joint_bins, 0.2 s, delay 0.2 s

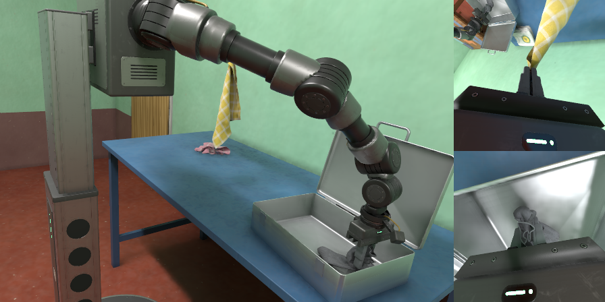R joints 69 50 -124 49 -40 22 17, 477 -604 33, 0 6 -100, -100 10 1, 13. L joints 102 44 -76 138 -62 -11 151, 474 99 506, 46 -61 -65, 64 73 -24, 2. Torso joints 878. Base. Camera -268 -1038 541, 54 79 -29, 84 -54 8

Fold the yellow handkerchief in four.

125 125 127 121 129 133 127 25 128 128 128 128 128 128 128 12 128 128 128 128
